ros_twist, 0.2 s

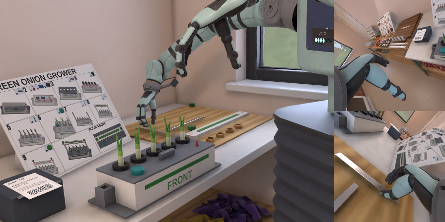R 326 -589 46, -6 13 -99, 90 45 0, 25, tips 12 21 105, 20 58 105, 6 59 105. L 457 115 335, 0 0 -100, -100 0 0, 81, tips 13 10 103, 18 -89 104, 3 -90 105. Base. Camera 753 667 421, -36 -90 -25, -92 38 -5

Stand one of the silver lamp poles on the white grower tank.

right_twist: {linear: {x: 0.004, y: 0.001, z: -0.083}, angular: {x: 0.00, y: 0.00, z: 0.00}}
right_gripper: {position: 0.025}
right_thumb: {thumb_x: 0.000, thumb_y: 0.000, thumb_z: 0.000}
right_index: {index_x: 0.000, index_y: 0.000, index_z: 0.000}
right_middle: {middle_x: 0.000, middle_y: 0.000, middle_z: 0.000}
left_twist: {linear: {x: 0.000, y: 0.000, z: 0.000}, angular: {x: 0.00, y: 0.00, z: 0.00}}
left_gripper: {position: 0.081}
left_thumb: {thumb_x: 0.000, thumb_y: 0.000, thumb_z: 0.000}
left_index: {index_x: 0.000, index_y: 0.000, index_z: 0.000}
left_middle: {middle_x: 0.000, middle_y: 0.000, middle_z: 0.000}
cmd_vel: {linear: {x: 0.000, y: 0.000}, angular: {z: 0.00}}
